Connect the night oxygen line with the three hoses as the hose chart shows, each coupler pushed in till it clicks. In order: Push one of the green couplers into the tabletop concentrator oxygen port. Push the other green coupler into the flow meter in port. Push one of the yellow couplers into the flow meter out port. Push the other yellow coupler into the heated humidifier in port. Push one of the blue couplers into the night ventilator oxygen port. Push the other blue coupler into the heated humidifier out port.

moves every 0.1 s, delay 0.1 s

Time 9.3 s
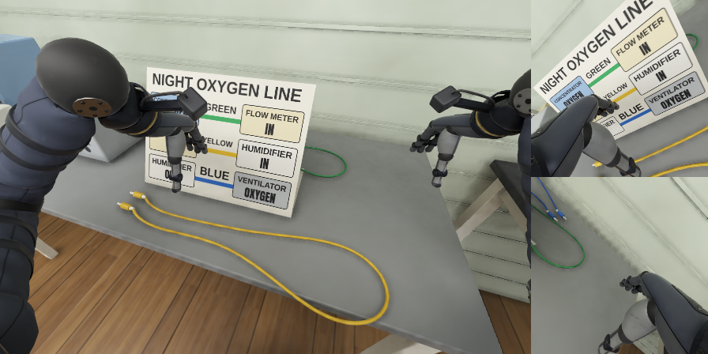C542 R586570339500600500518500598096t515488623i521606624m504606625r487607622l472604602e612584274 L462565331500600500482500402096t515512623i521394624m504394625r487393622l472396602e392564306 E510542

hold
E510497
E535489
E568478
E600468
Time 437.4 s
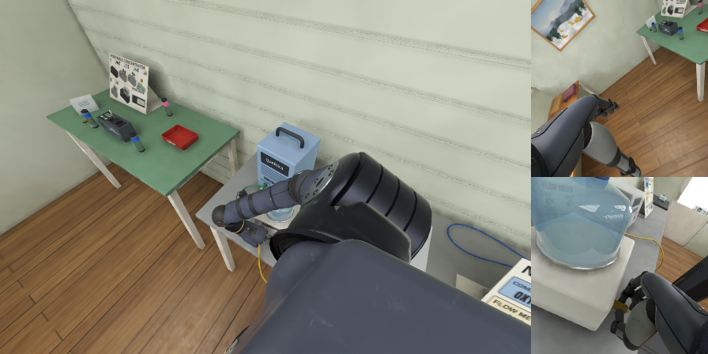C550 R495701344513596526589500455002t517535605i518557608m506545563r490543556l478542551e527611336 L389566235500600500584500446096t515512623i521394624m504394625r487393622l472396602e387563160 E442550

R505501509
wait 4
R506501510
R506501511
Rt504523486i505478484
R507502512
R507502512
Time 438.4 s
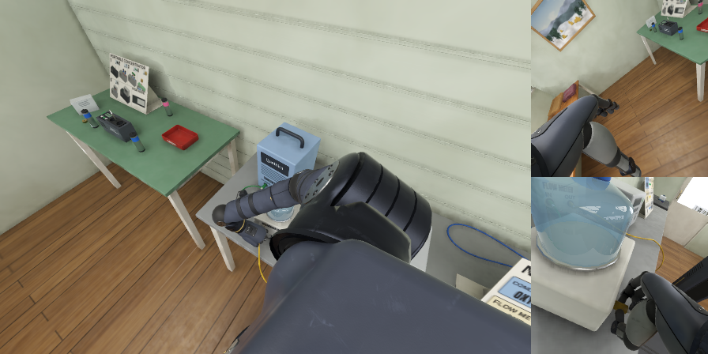C550 R495701345513596526589500455001t516535605i518557608m506545563r490543556l478542551e528611336 L389566235500600500584500446096t515512623i521394624m504394625r487393622l472396602e387563160 E442550

R507502512
R507502513
R508501514
hold
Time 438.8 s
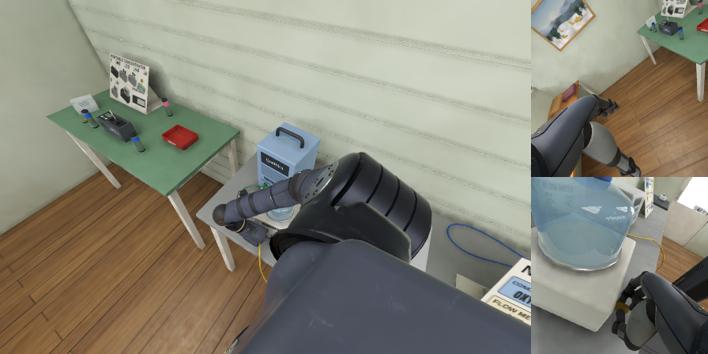C550 R495701345513596526589500455001t515535605i518557608m506545563r490543556l478542551e528611337 L389566235500600500584500446096t515512623i521394624m504394625r487393622l472396602e387563161 E442550

R508502514
hold
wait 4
R507502514500502500500
R507502514500504500500
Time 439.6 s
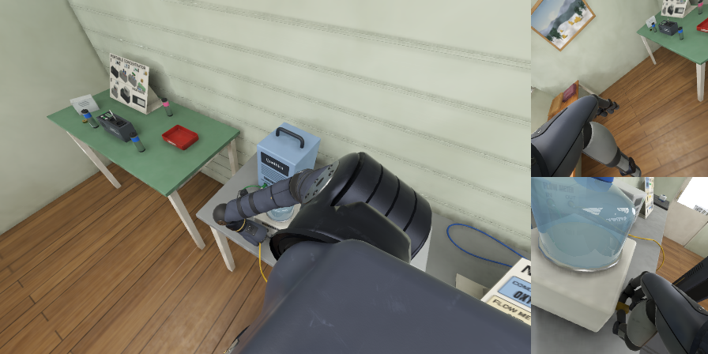C550 R496701346513596526589500455001t514535605i518558608m506545563r490543556l478542551e528611337 L389566235500600500584500446096t515512623i521394624m504394625r487393622l472396602e387563161 E442550

R507502514501504499500
R507502513501504499500
R507502513500505500500
R508502513500504500500
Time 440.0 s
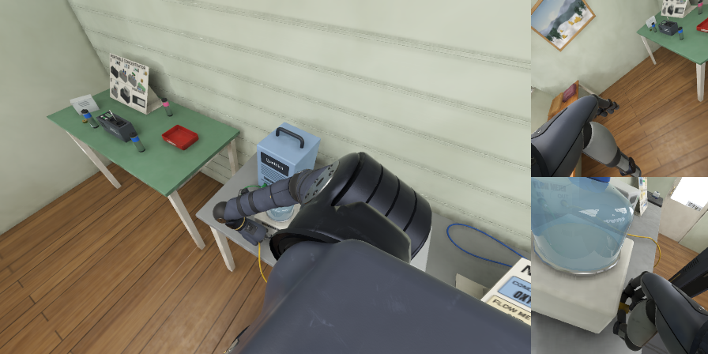C550 R495701346514596525586500450001t513536605i518558608m506545563r490543556l478542551e527611337 L389566235500600500584500446096t515512623i521394624m504394625r487393622l472396602e387563161 E442550

R508502513
R507502511500501499500
hold
hold
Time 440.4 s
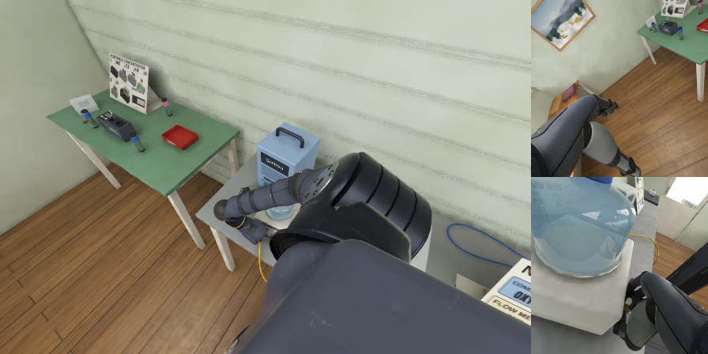C550 R496701347515596524584500446001t513536605i518557608m506545563r490543556l478542551e527611337 L389566235500600500584500446096t515512623i521394624m504394625r487393622l472396602e387563160 E442550

R506502509500500500500
R505502508
R505502507
R504502507
R504502506
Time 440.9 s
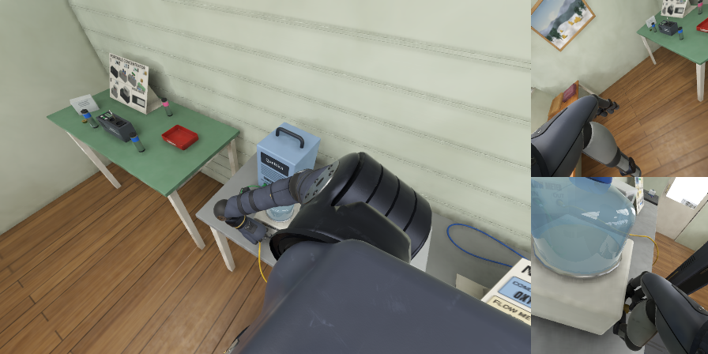C550 R496701346515596524584500446001t513536605i519557608m506545563r490543556l478542551e527611337 L389566235500600500584500446096t515512623i521394624m504394625r487393622l472396602e387563160 E442550

R504502505
R504502504
R503502504
R503502503
R502502502
R502502501
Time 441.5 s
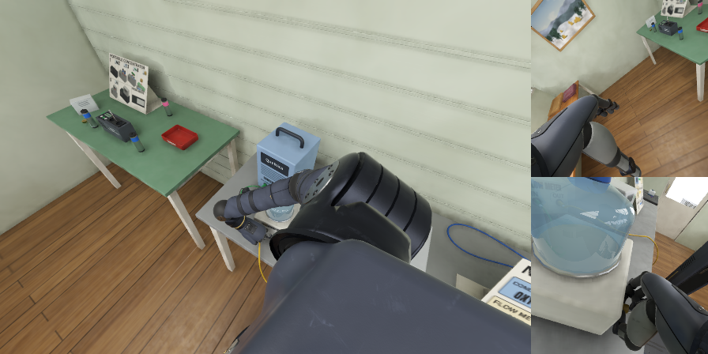C550 R495701346515596525584500446001t514535605i519557608m506545563r490543556l478542551e527611336 L389566235500600500584500446096t515512623i521394624m504394625r487393622l472396602e387563160 E442550

R502502500
R501502500
R501502499
R501502498
hold
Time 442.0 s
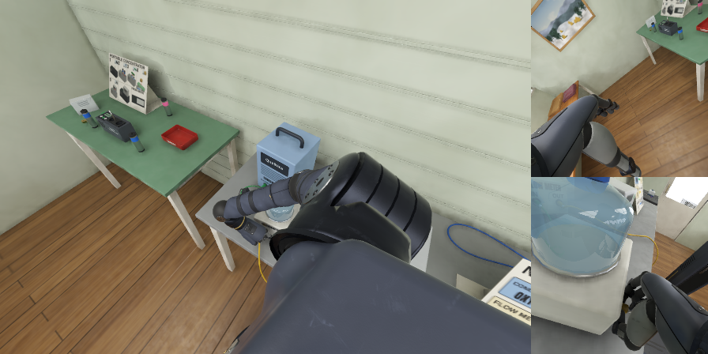C550 R495701345515596525584500446001t515535605i519557608m506545563r490543556l478542551e527611335 L389566235500600500584500446096t515512623i521394624m504394625r487393622l472396602e387563159 E442550

R500502498
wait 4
R500501497
hold
R500501496
hold
R499501495
hold
hold
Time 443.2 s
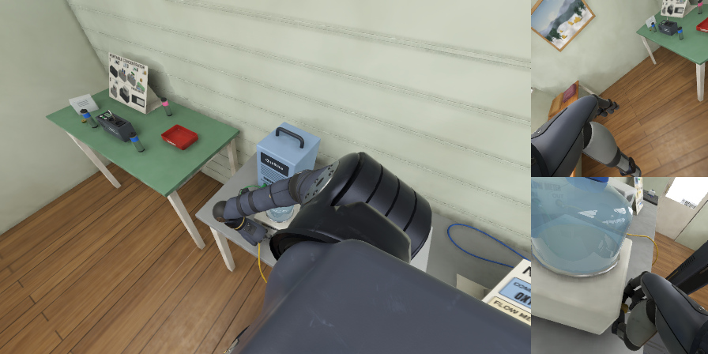C550 R495701345516596525584500446001t515535605i519557608m506545563r490543556l478542551e527611335 L389566235500600500584500446096t515512623i521394624m504394625r487393622l472396602e387563159 E442550

hold
R499501495
hold
Rt504522486
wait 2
Rt502512494i502488494
R500501496t501500500i500499500
Rt500498500i500501500
Rt500497499i500502499
Rt500496501i500503499
Rt500493500i499508499m500499503r500499502l500499501
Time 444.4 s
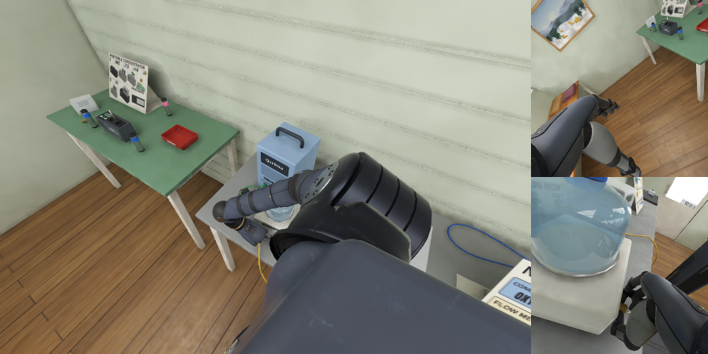C550 R495701345515596525584500446005t516532606i519559608m506545563r490543556l478542551e527611335 L389566235500600500584500446096t515512623i521394624m504394625r487393622l472396602e387563159 E442550

Rt500493501m500499506r500498506l501497503
Rt501496500i499504500m500500506r500499504l500499504
Rt501501500m500500506l500499503
Rt501502500m500499505r500499505l501499505
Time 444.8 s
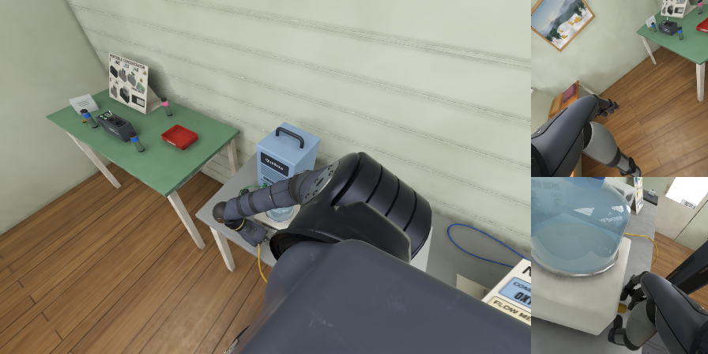C550 R495701344515596524584500446016t516525606i518567607m506544568r490541560l478540553e527611335 L389566235500600500584500446096t515512623i521394624m504394625r487393622l472396602e387563159 E442550

Rm500499504
R500499500r500499505l501500504
R499495500l500500502
R499490499
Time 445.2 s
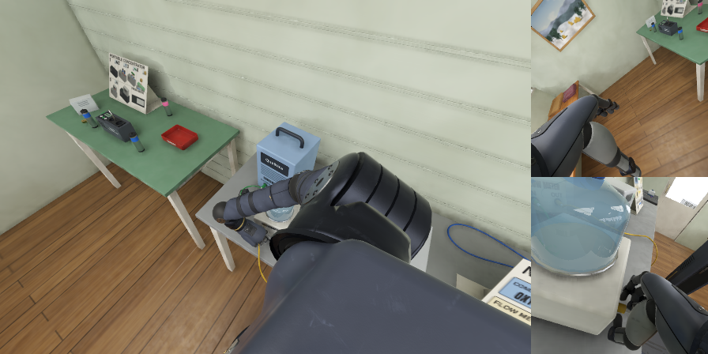C550 R495701344515596524584500446013t517527606i518567607m506544574r490540565l479539558e527611335 L389566235500600500584500446096t515512623i521394624m504394625r487393622l472396602e387563159 E442550

R499484497
R499480494
R499476490
R501473488
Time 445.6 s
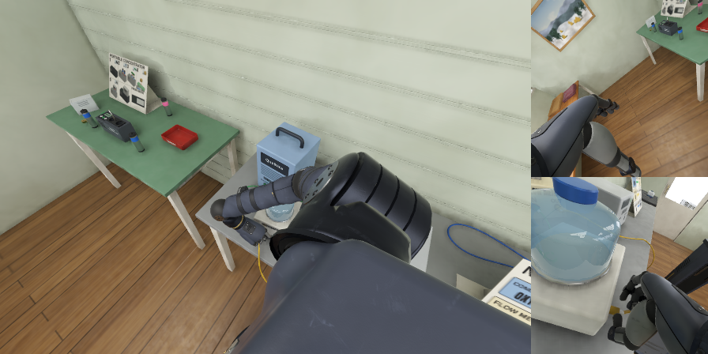C550 R494695342515596524584500446013t517527606i518567607m506544574r490540566l479539560e530609337 L389566235500600500584500446096t515512623i521394624m504394625r487393622l472396602e387563159 E442550

R503473487
R504476488e508487511
R503486492
hold
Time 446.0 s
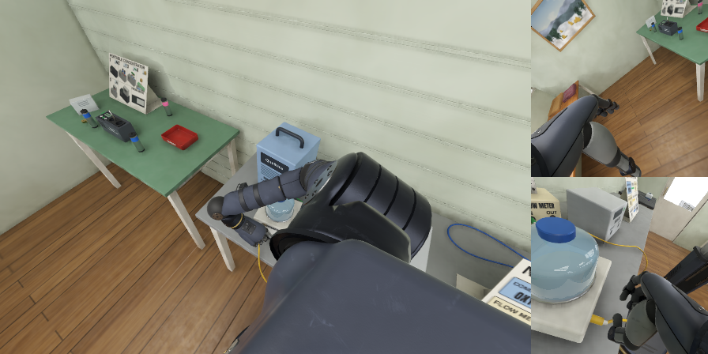C550 R495684338515596525584501446013t517527606i518567607m506544574r490540566l479539560e534605341 L389566235500600500584500446096t515512623i521394624m504394625r487393622l472396602e387563159 E442550

R500500499
hold
R500500500
B495500500
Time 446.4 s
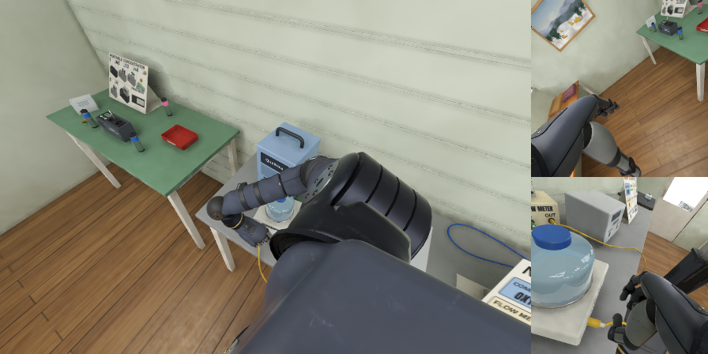C550 R496682336515596525584500446013t517527606i518567607m506544574r490540566l479539560e535604341 L389566235500600500584500446096t515512623i521394624m504394625r487393622l472396602e387563159 E442550

B485500500
B474500500
B464500500
B456500500
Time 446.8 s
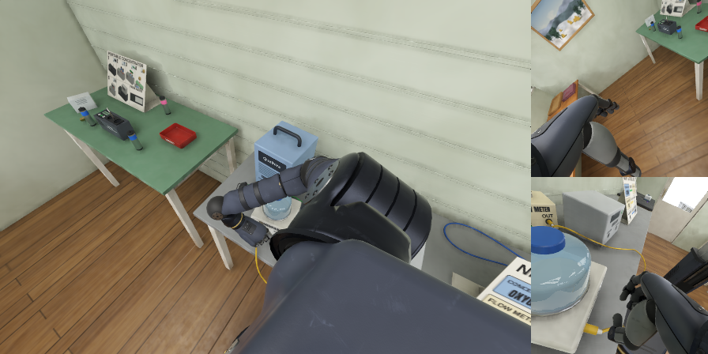C550 R496682336516596524584500446013t517527606i518567607m506544574r490540566l479539560e536604340 L389566235501600500584499446096t515512623i521394624m504394625r487393622l472396602e389563158 E442550

B448500500
B442500500
B437500500
B434500500
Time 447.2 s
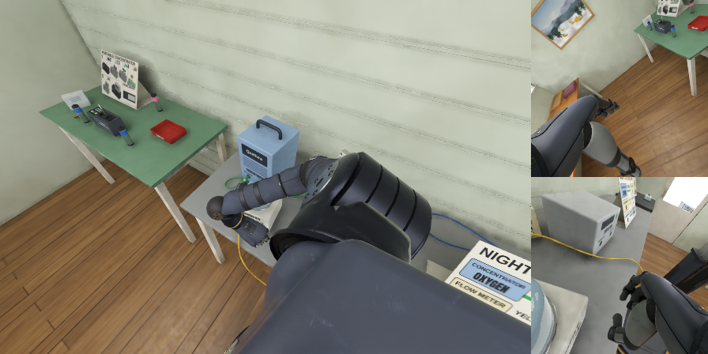C550 R496682336516596524584500446013t517527606i518567607m506544574r490540566l479539560e535604341 L389566235500600500584500446096t515512623i521394624m504394625r487393622l472396602e387563159 E442550

B433500500
B434500500
B437500500
B441500500
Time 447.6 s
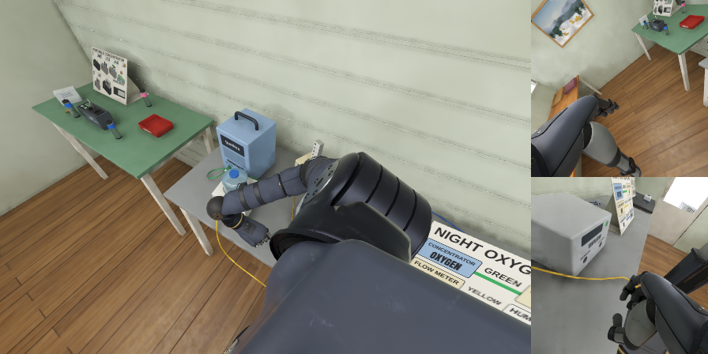C550 R495682336515596525584500446013t517527606i518567607m506544574r490540566l479539560e534604342 L389566235500600500584500446096t515512623i521394624m504394625r487393622l472396602e386563160 E442550

B447500500
B454500500
B463500500
B472500500
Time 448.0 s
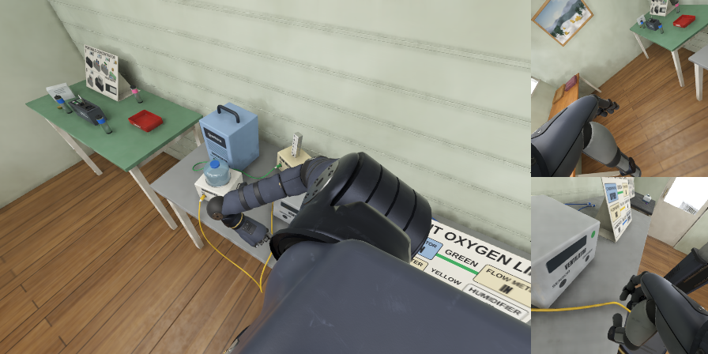C550 R495682337515596525584501446013t517527606i518567607m506544574r490540566l479539560e534604342 L389565235500600500584500446096t515512623i521394624m504394625r487393622l472396602e386563160 E442550

B482500500
hold
hold
hold
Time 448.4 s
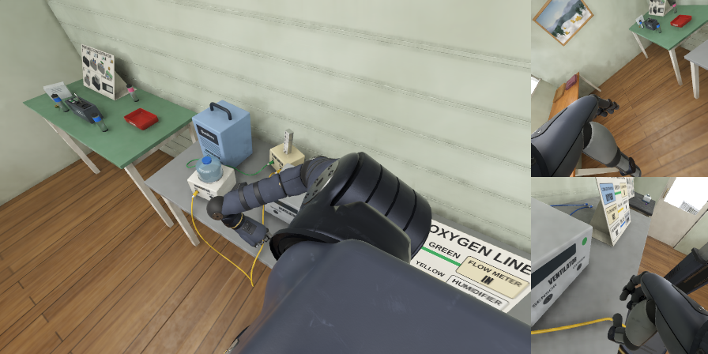C550 R495682337515596525584501446013t517527606i518567607m506544574r490540566l479539560e533604342 L389565235500600500584500446096t515512623i521394624m504394625r487393622l472396602e386563160 E442550

hold
hold
hold
hold
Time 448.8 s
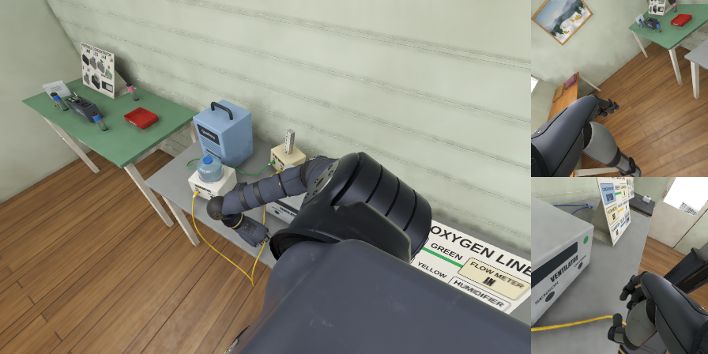C550 R496682336516596524584500446013t517527606i518567607m506544574r490540566l479539560e535604341 L389566235500600500584500446096t515512623i521394624m504394625r487393622l472396602e388563159 E442550

hold
hold
hold
hold
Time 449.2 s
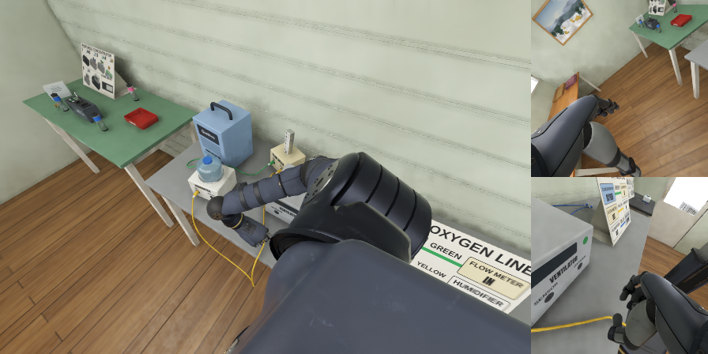C550 R495682336515596524584500446013t517527606i518567607m506544574r490540566l479539560e534604341 L389566235500600500584500446096t515512623i521394624m504394625r487393622l472396602e387563159 E442550

R502500502502500501500
R505500508507499503500
R510499516513498506500e513486509
R513496521518498510500e520478514
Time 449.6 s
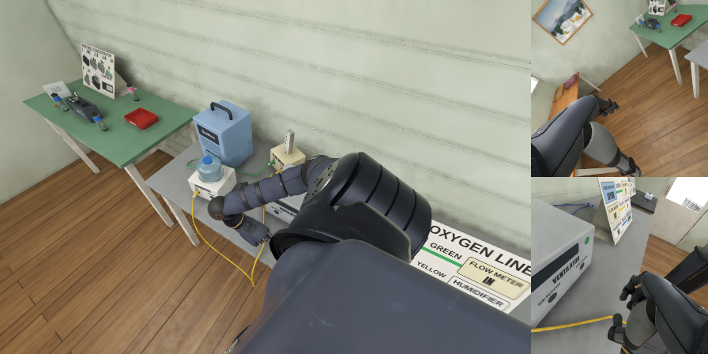C550 R496682338513595529585504447013t517527606i518567607m506544574r490540566l479539560e536603342 L389566235500600500584500446096t515512623i521394624m504394625r487393622l472396602e387563159 E442550

R516493522520497514500e525472515
R518490519520495517500e529466515
R519485512517495520500e531461514
R519481502512495522500e531458511
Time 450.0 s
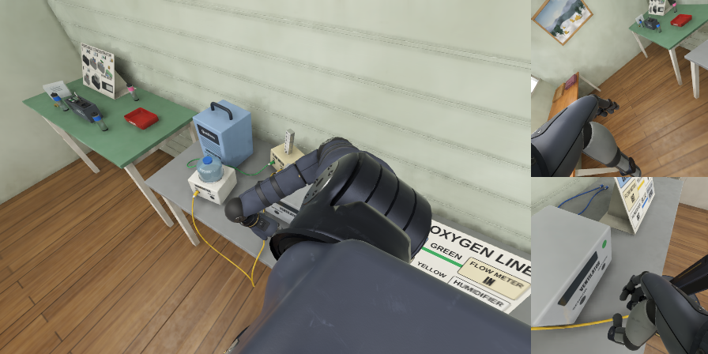C550 R502679348494583555583535457013t517527606i518567607m506544574r490540566l479539560e546592348 L389566235500600500584500446096t515512623i521394624m504394625r487393622l472396602e387563159 E442550

R518478491506496521500
R516477483501497520500e526457505
R514478478498498517500
R511480477496499514500
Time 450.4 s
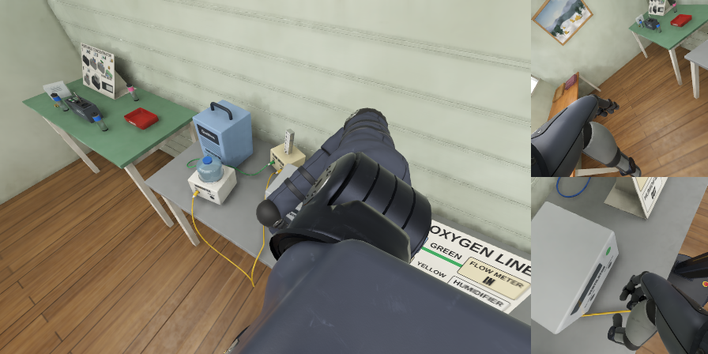C550 R509669346466570563569564467013t517527606i518567607m506544574r490540566l479539560e559573351 L389566235500600500584500446096t515512623i521394624m504394625r487393622l472396602e387563159 E442550

R508485480495499510500
R504490488497499505500
R502496496499500502500
hold
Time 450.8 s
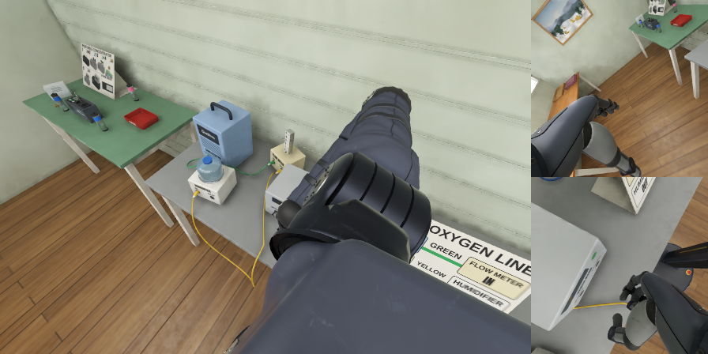C550 R512662337454567559559572464013t517527606i518567607m506544574r490540566l479539560e564563351 L389566235500600500584500446096t515512623i521394624m504394625r487393622l472396602e387563159 E442550

hold
R500500500
hold
R499500501500500501500
R499500504500501503500
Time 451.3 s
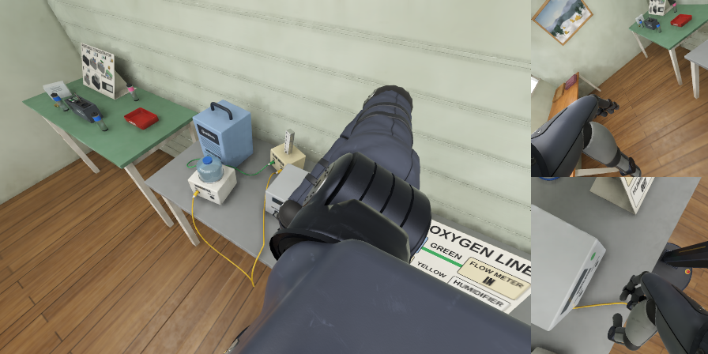C550 R512662337454567559558573463013t517527606i518567607m506544574r490540566l479539560e565562351 L389566235500600500584500446096t515512623i521394624m504394625r487393622l472396602e387563159 E442550

R498499509501503506500
R497499514501504510500
R496497518501504513500
R497495520500504515500
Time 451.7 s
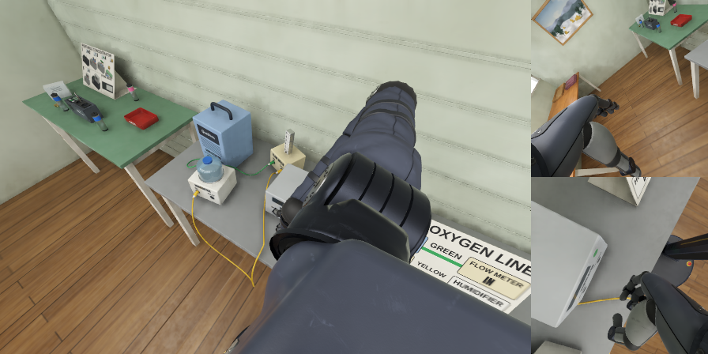C550 R511662340452563561552577462013t517527606i518567607m506544574r490540566l479539560e566559351 L389566235500600500584500446096t515512623i521394624m504394625r487393622l472396602e387563159 E442550

R498494521498503515500
R500492519496500515500
R502490516493498513500e502468498
R506490512490495510500
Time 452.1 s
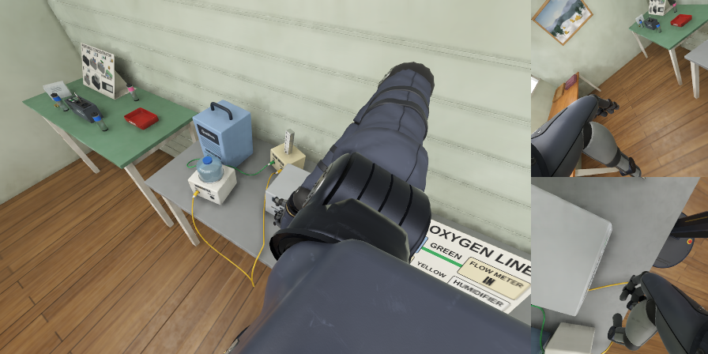C550 R509659350441551562530586458013t517527606i518567607m506544574r490540566l479539560e569549350 L389566235500600500584500446096t515512623i521394624m504394625r487393622l472396602e387563159 E442550

R511491507488493505500e495467499
R517491504487491500500e490467501
R524493499485490495500
R530493498485491490500
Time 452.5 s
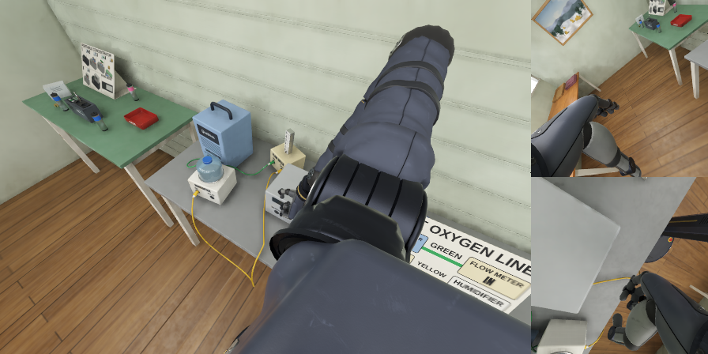C550 R514655353431555547527580447013t517527606i518567607m506544574r490540566l479539560e566535350 L389566235500600500584500446096t515512623i521394624m504394625r487393622l472396602e387563159 E442550

R535492499486492485500e482473501
R538491501488492482500
R538491503490493481500e483481501
R533490504492495482500e486485501
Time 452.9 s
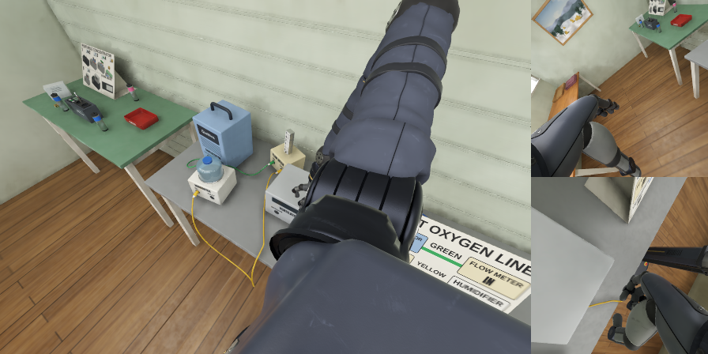C550 R527653351438573528546563437013t517527606i518567607m506544574r490540566l479539560e560523350 L389566235500600500584500446096t515512623i521394624m504394625r487393622l472396602e387563159 E442550

R528491505495497484500
R521493504497498488500e490492501
R512495503499498493500
R505498502
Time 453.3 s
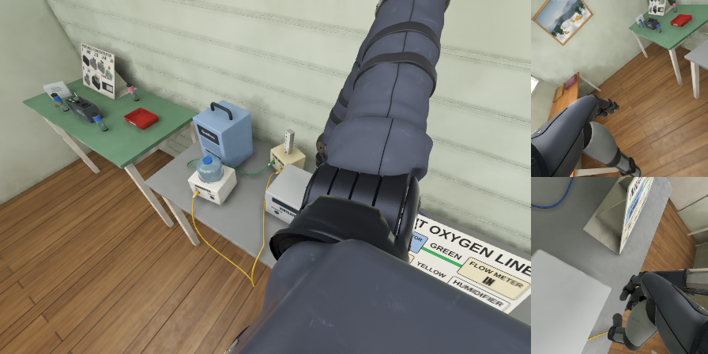C550 R542649353458590515565541435013t517527606i518567607m506544574r490540566l479539560e554518350 L389566235500600500584500446096t515512623i521394624m504394625r487393622l472396602e387563159 E442550

hold
hold
hold
R509500504500500498500t501501500i500499500
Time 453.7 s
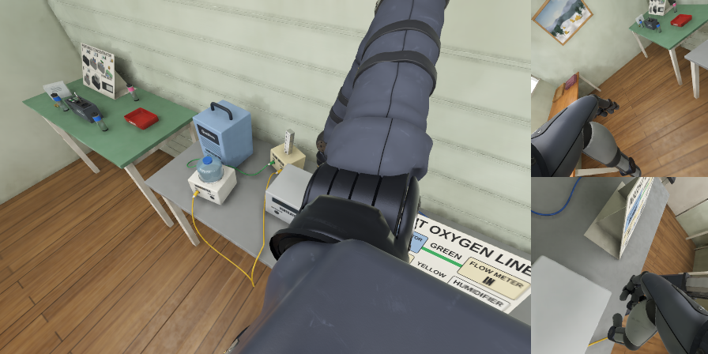C550 R544648353460591514566539436013t517527606i518567607m506544574r490540566l479539560e554517350 L389566235500600500584500446096t515512623i521394624m504394625r487393622l472396602e387563159 E442550

R520501510502499495500t501504499i500497499m500500499r500501498l500501499
R530502516503498493500t500501500i499499500m500500501r500501500l501500500
R538503521504498492500t500503499i500497499m500500499r500500499l500500499
R540505522504498491500t500499500i500500501m500500501r500500501l500500501
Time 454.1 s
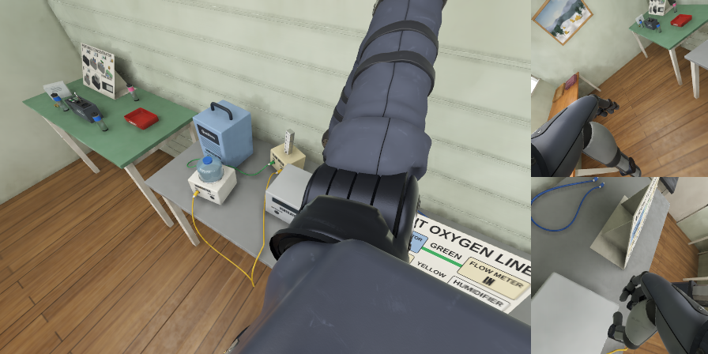C550 R554649359467593516570536438010t518529606i518565607m506543574r490541565l479539559e553518351 L389566235500600500584500446096t515512623i521394624m504394625r487393622l472396602e387563159 E442550

R540507522504498490500t500502499i500497499m500500499r500500499l500500499
R540508524504498490500t500501501i500498501m500500501r500500501l500500501
R540507524504498491500t500500501i500499500
R540507523504499492500t500503499i500497499m500500499r500500499l500500499
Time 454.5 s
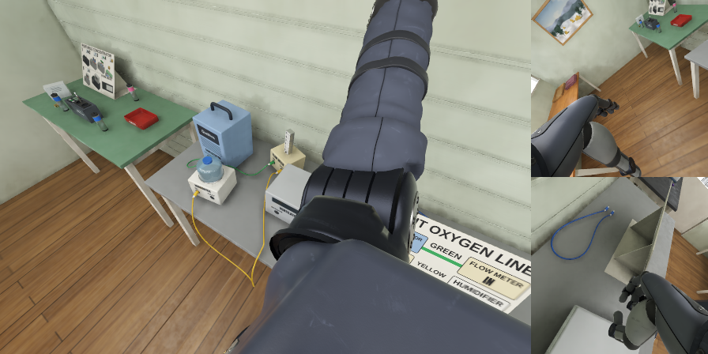C550 R572652369480596521577529443007t518531606i518563608m506543574r490540566l479539559e553522353 L389566235500600500584500446096t515512623i521394624m504394625r487393622l472396602e387563159 E442550

R539508523504499492500t500504500i501496500m500500501r501500500l501500500
R538510524503499493500m500500501
R537511525503499493500t500500501i500499500m500500501r500500501
R538513524503499493500t500503499i500497499m500500498r499500498l500500499
